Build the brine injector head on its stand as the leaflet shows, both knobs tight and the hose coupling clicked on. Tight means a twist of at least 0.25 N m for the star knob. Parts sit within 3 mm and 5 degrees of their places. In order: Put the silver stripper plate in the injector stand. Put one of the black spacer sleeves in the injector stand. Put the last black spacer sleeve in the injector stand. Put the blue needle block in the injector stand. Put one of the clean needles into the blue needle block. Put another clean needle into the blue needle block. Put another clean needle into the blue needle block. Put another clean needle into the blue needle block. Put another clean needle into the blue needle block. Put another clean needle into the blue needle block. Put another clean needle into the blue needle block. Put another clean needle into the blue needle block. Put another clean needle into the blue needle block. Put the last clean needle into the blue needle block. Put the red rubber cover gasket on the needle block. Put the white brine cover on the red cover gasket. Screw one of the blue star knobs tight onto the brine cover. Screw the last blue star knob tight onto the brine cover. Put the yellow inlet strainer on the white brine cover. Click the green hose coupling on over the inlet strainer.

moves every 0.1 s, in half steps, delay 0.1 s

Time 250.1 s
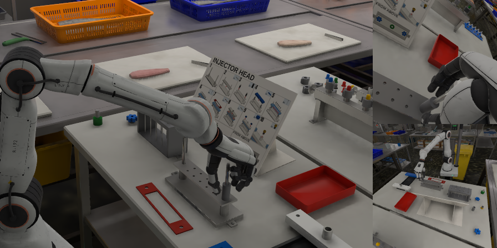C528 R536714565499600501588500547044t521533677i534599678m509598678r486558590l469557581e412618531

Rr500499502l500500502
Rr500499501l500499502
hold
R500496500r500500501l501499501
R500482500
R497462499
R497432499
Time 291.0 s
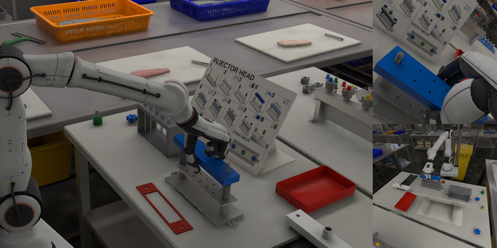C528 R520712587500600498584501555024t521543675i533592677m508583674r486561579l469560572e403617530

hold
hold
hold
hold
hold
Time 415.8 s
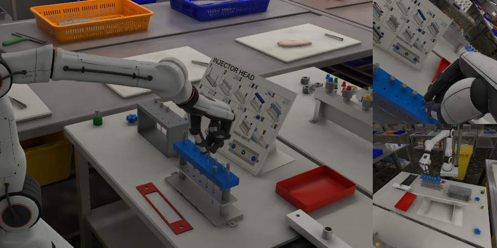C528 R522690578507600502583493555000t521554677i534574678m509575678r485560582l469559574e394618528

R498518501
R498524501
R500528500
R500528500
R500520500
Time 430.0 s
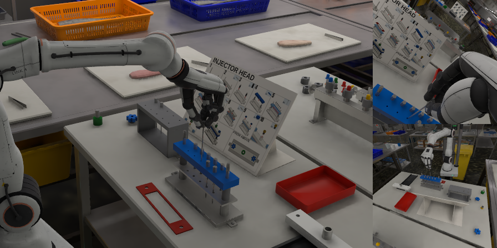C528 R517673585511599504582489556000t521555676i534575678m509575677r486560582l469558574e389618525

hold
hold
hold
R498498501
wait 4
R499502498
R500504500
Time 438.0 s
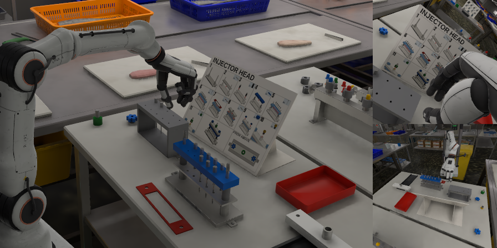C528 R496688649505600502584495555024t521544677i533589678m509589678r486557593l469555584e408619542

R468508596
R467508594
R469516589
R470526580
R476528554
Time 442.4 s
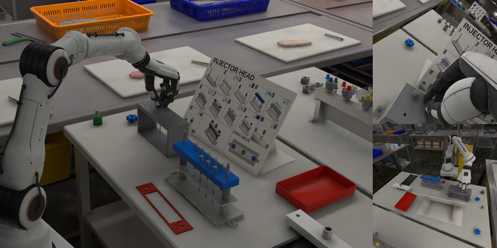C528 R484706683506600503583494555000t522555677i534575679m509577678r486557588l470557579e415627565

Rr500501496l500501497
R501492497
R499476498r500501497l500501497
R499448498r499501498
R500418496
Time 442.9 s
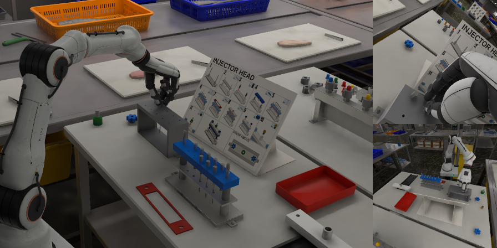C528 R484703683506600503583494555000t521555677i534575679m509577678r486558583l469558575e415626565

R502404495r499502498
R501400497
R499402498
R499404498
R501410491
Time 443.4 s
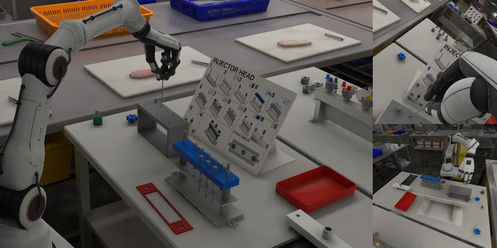C528 R484677683506600503583493555000t521555677i534575679m509577678r485560581l469559574e415626564

R505422479
R512440459
R523462436
R529482418
R532488409
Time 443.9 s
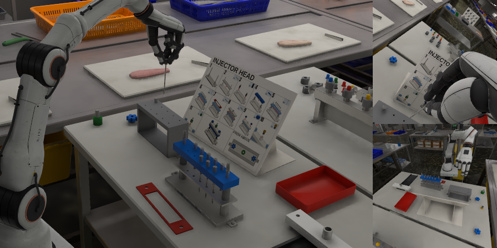C528 R488661673506600503583493555000t521555677i534575679m509577678r485560581l469559574e415625561

R530492405
R528494406
R527496408
R527494408
R528494410
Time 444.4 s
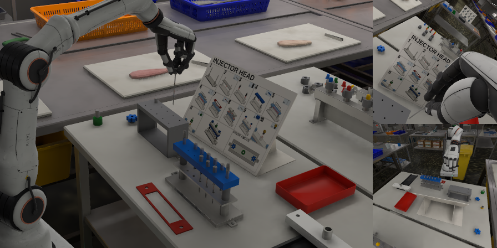C528 R496660648506600504583493555000t521556677i534575679m509577678r485560581l469559574e409619543

R532492409
R530492410
R531492407
R531496407
R529504408
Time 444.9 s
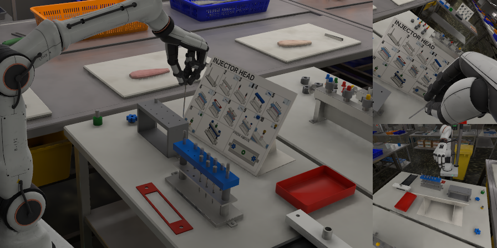C528 R505658623506600504583493555000t521556677i534575679m509577678r485560581l469559574e402617532

R523514408
R517522410
R514530413
R514540420
R516544436
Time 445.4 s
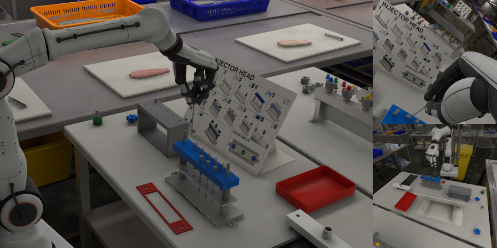C528 R511664599506600504583493555000t521556677i534575679m509577678r485560581l469559574e394618526

R514536463
R508524482
hold
hold
hold
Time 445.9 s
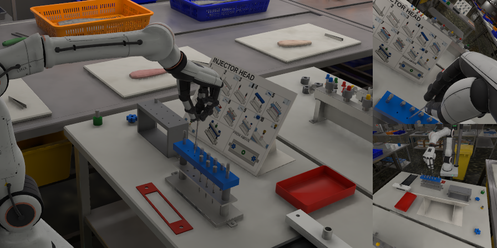C528 R513671592506600503583493555000t521556677i534575679m509577678r485560581l469559574e391618525

R500500500
hold
R499502503
hold
hold
hold
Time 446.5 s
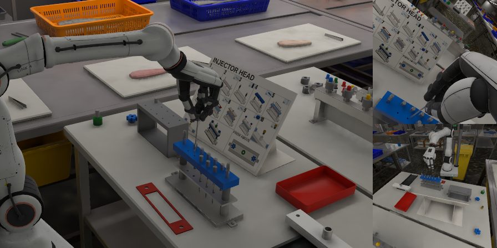C528 R513672592506600503583494555000t521556677i534575679m509577678r485560581l469559574e391618525

R499500498
R497502497501500497500
R494504496502500495500
R494504496504500494500
R494504496505500496500
hold
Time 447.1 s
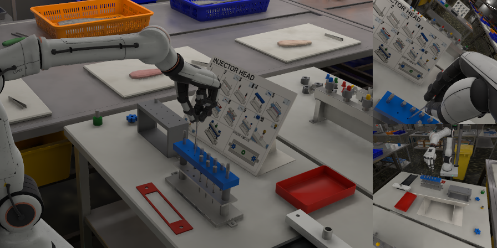C528 R512673592509600504583490555000t521556677i534575679m509577678r485560581l469559574e389618524

R497500497501500497500
hold
R498500501500500500500
R500500500
hold
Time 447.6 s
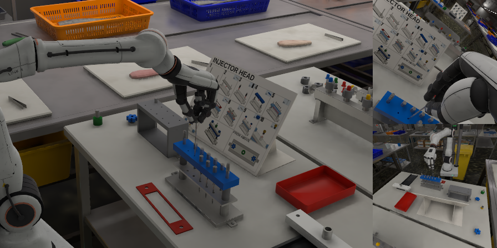C528 R512673592510599506583488555000t521556677i534575679m509577678r485560581l469559574e387618524

hold
R498500501
hold
hold
Rt502507498m500497498
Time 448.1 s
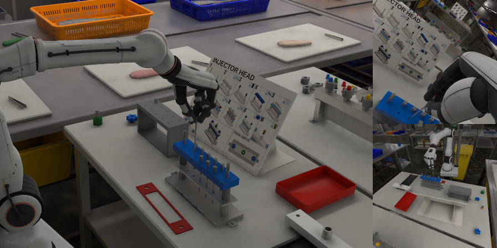C528 R512673592510599506583488555000t521556677i534575679m509577678r485560581l469559574e387618524

hold
hold
R500500500t500507498
R500502500
R500506500
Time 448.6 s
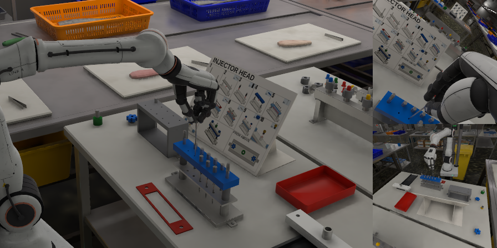C528 R512673592510599506583488555000t522556677i534575679m509577678r485560581l469559574e387618524

R500506500
R500504500
R499502498
hold
hold
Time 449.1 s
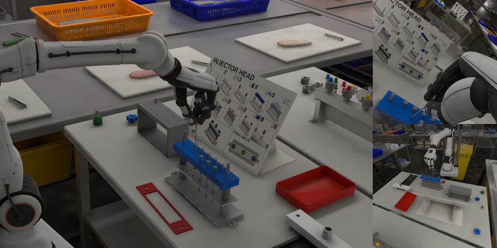C528 R512675592510599506583488555000t522556677i534575679m509577678r485560581l469559574e387618524

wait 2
R500508500
R500518500
R500530500
R499540498
R497548497
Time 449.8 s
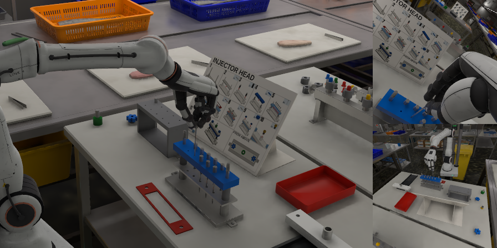C528 R512679592510599506583488555000t522556677i534575679m509577678r485560581l469559574e387618524

R497544497
R499534498
R501524497
hold
R499502498
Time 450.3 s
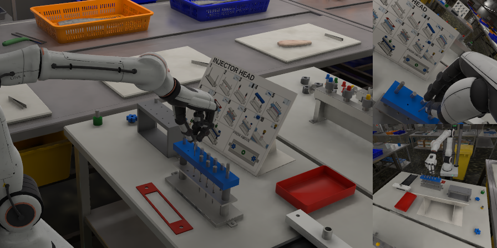C528 R512689592510599506583489555000t522556677i534575679m509577678r485560581l469559574e387618524

hold
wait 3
R500502500
R501508502
R501518502
R500526500
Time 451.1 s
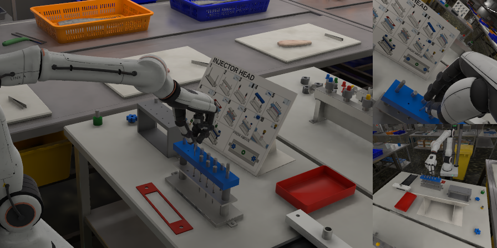C528 R512691592510599506583488555000t522556677i534575679m509577678r485560581l469559574e387618524

R500530500
R500526500
R499520498
R500512500
R500504500
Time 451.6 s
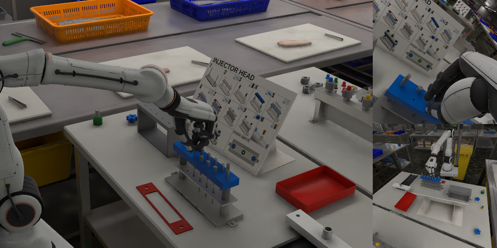C528 R512698592510599506583489555000t522556677i534575679m509577678r485560581l469559574e389618524

hold
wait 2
Rt501505498i499497499m500498499
Rt500502500i500499500m500499500
Rt500499500i500501500m500501500
Rt500499500i500501500
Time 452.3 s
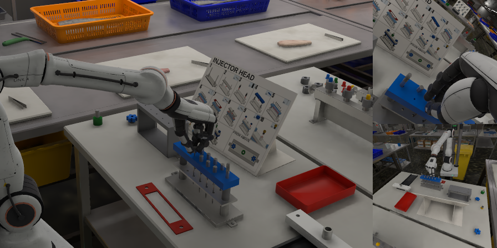C528 R512698592510599506583488555000t522555677i534576679m509577678r485560581l469559574e389618524

Rt500498500i500502500m500502500
Rt500498500i500503500m500503500
Rt500494500i501511501m500506500r500499502l500499502
Ri499508500m500507500l501498505
Rt500497500i499504499m500503500r501496505l500499505
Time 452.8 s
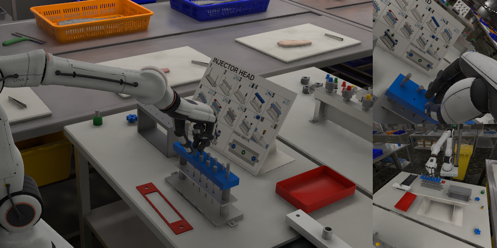C528 R512698592510599506583488555011t521550677i535583679m509582678r485559583l469558575e389618524

Rr500498508l500501504
Rl500500504
Rr500501505
Rr500500503
Rr500500503l501499501
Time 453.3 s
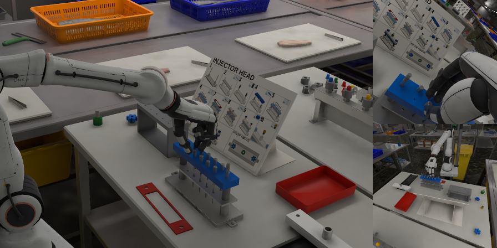C528 R512698592510599506583488555015t521549677i533584678m509584678r486557592l469557582e389618524

Rl501499501
R499498498l501499501
R499484498l501499501
R500468500l501499501
R500462500
R497466499l500500501
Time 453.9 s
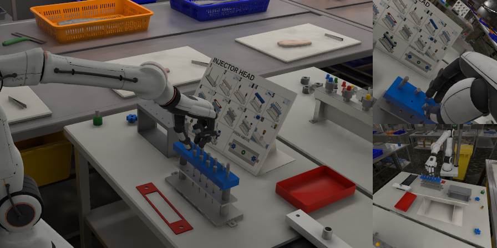C528 R512694592510599506583488555014t521549677i533584678m509584678r486557594l470555584e388618524

R497478499
hold
hold
R495488510t500498499i500502500m500502500
R490476525
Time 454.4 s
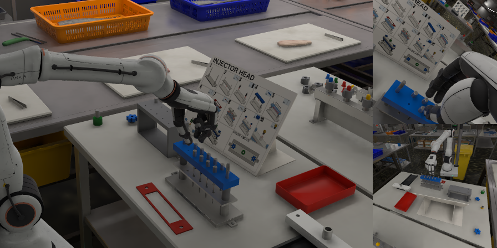C528 R512690592510599506583488555015t521549677i533584678m509584678r486557594l470555585e387618524

R485476555499500503500t500495500i500504500m500505500
R481484584496500506500
R479488598496500506500
R479494598498498505500t500499500
R475500597
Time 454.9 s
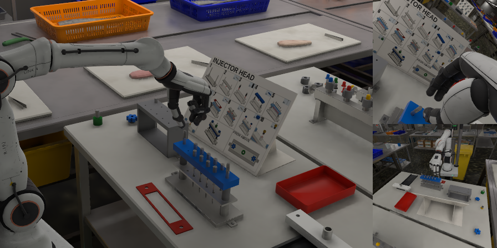C528 R507685612507600503583493555024t521544677i533589678m509589678r486557594l470555585e394618525

R470506597501500502500
R468508596
R465508594
R465508594
R467506594
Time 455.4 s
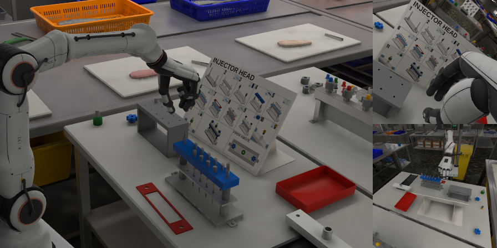C528 R498687639505600502584495555024t521544677i533589678m509589678r486557594l470555585e404618534

R468506591
R468506591
R467506594
R467506594
R466506592
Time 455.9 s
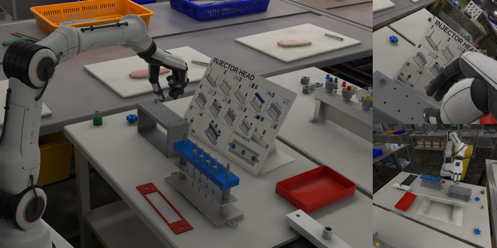C528 R489689665505600502584495555024t521544677i533589678m509589678r486557594l470555585e411620549

R466508592
R466514590
R468520580
R474524555
R483524530
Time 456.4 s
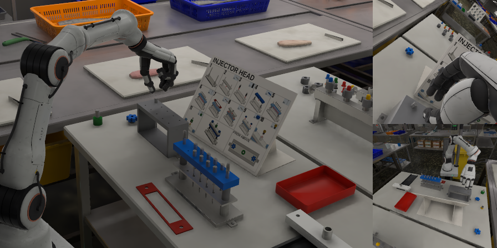C528 R480694689505600501583495555024t521544677i533589678m509589678r486557594l470555585e415628568

R493514509
hold
hold
hold
hold
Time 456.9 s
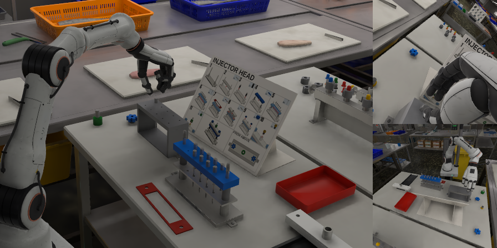C528 R479697692505600503583494555024t521544677i533589678m509589678r486557594l470555585e415629571

hold
R500494496
hold
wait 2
R499504498
R499512498
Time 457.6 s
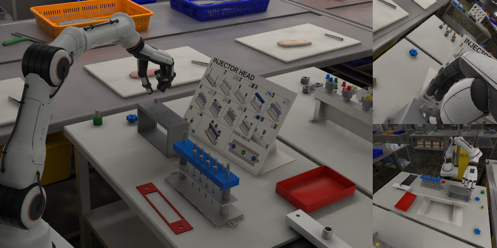C528 R479696692505600503583494555024t521544677i533589678m509589678r486557594l470555585e415629570

R499522498
R499528498
R499530498
R501530497
R501522497
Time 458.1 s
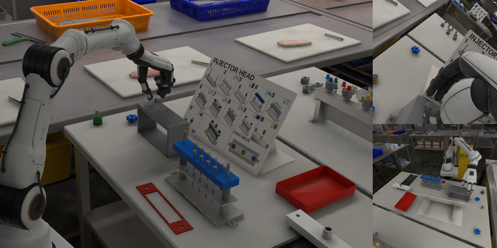C528 R479703692505600502583494555024t521544677i533589678m509589678r486557594l470555585e415629571

R500514496
R499508498
hold
hold
hold
Rt501504500i500495500m500495500
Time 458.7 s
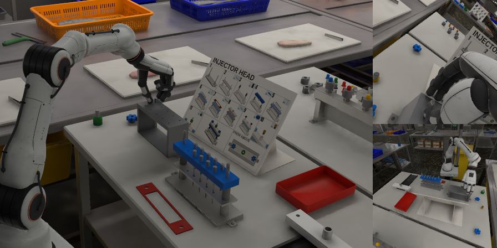C528 R479706692505600503583494555024t521544676i533589678m509589678r486557594l470555585e415630572

hold
Rt501504500i500495500m500495500
Rt501505500i500495500m500495500
Ri500495500m500495500
Rt501505500i500495500m500495500
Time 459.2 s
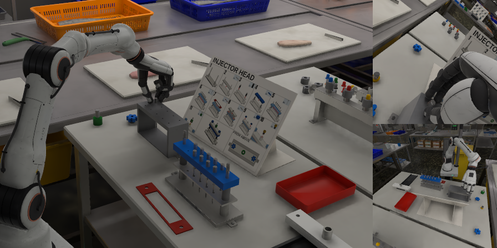C528 R478706692505600503583495555014t521547677i534582678m509582678r486557594l470555585e415630572

Rt500506500i500495500m500495500
Rt500506500i500495500m500495500
Rt500506500i500495500m500494500
R503508497t500503499i500498499m500499499
Rt501506498i500499499m500498498r500501498l500500499
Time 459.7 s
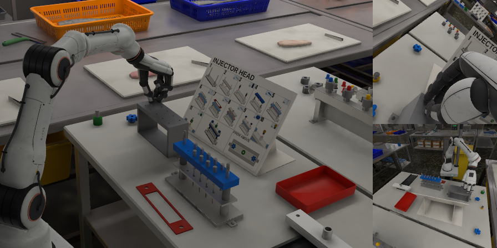C528 R478705692505600503583494555003t521551678i534575678m509576679r486557594l470555585e415630572

Rt501508497i499498499m499498498r500500496l501500496
Rr500500496l501501496
R501506497i499497499r500500496l501501496
Rr500500496l501501496
Rr500500496
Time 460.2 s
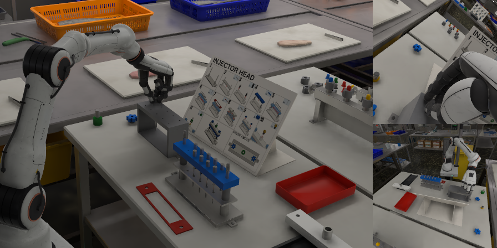C528 R478706692505600503583494555000t521554676i534575678m508576677r486557589l470556580e415630572

Rr500501496l500501497
R501496497r500501496l500501497
R501480497
R502448499r500501497l500501498
R501416497
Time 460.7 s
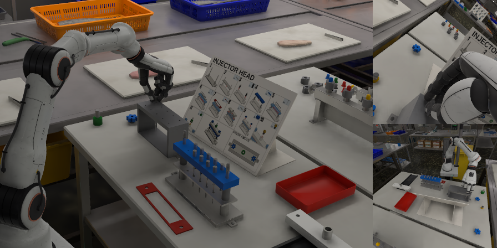C528 R479703692505600502583494555000t521554676i534575678m508576677r486558584l470558575e415630571

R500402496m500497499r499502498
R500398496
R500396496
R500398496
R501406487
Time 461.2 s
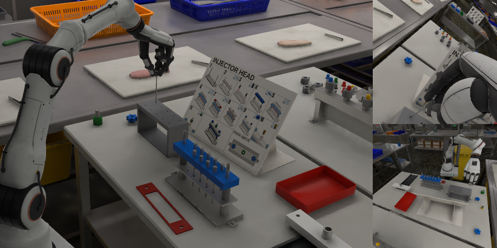C528 R479677692505600503583494555000t522554676i534575678m508575678r485559582l469559574e415629571

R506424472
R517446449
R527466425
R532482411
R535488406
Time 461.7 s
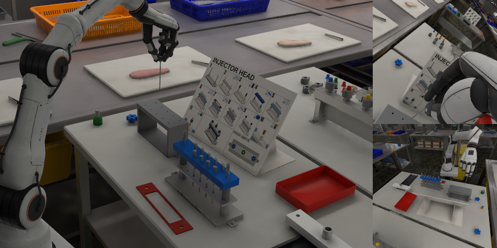C528 R483661679506600503583494555000t522554676i534575678m508575678r485559582l469559574e415627566

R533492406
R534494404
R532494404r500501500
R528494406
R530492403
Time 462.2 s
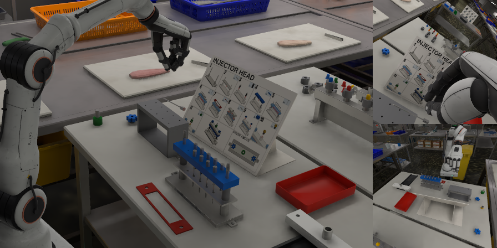C528 R493660654505600503583494555000t522558675i533573677m508573677r486560582l469559574e410620546

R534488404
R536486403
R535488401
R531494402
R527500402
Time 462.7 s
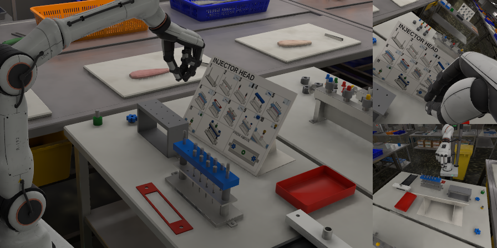C528 R502657628505600504583494555000t522558675i533573677m508573677r486560582l469559574e403618533

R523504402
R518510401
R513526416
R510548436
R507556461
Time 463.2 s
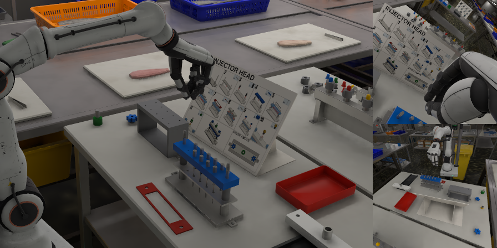C528 R507662603505600504583493555000t522558675i533573677m508573677r486560582l469559574e394618525

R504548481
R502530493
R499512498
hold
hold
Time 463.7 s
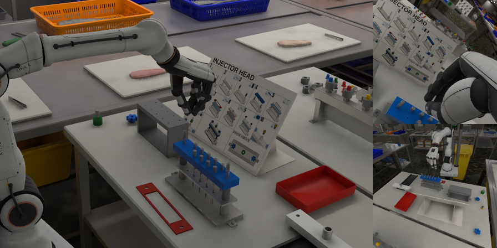C528 R508671599505600503583494555000t522558675i533573677m508573677r486560582l469559574e391618524

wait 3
R500500500
hold
R500500500
hold
hold
Rt504503500i501504501m500501501
Rt534517495i507541505m501517507r500497506l501499501
Rt559537479i508584494m502574509r499500546l503495521
